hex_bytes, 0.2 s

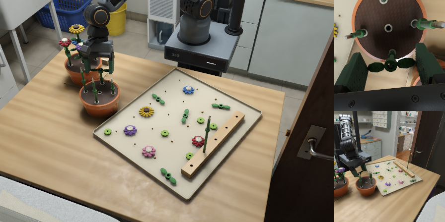R -229 750 945, -2 93 -36, -100 0 6, 73. Base. Camera 898, 1 71 70, 100 -2 0

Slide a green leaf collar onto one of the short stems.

80180880E7E080F81142F800800800
